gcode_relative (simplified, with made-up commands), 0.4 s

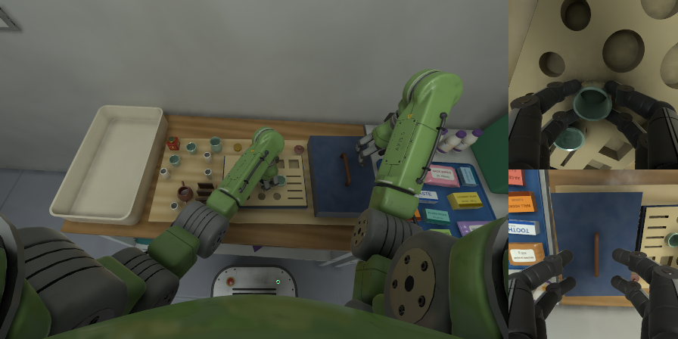R 447 -351 279, 0 0 -100, 0 100 0, 43, tips 18 -30 147, 18 30 147, -18 30 147, -18 -30 147. L 477 -39 59, -1 0 -100, 87 50 -1, 25, tips 18 20 146, 18 -21 146, -18 -21 146, -18 20 146. Base. Head 0 62. Camera 97 -1 864, 47 0 -88, 0 -100 0

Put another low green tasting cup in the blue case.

T1 G91 G1 X0.0 Y0.0 Z0.0 A0.0 B0.0 C0.0 S43.9
T2 G91 G1 X-0.1 Y0.5 Z6.4 A0.0 B0.0 C0.0 S31.7
T2 M100 (thumb) 0.1 5.3 0.2
T2 M100 (index) 0.0 -6.5 0.4
T2 M100 (middle) 0.0 -6.4 0.4
T2 M100 (ring) 0.0 3.9 0.4
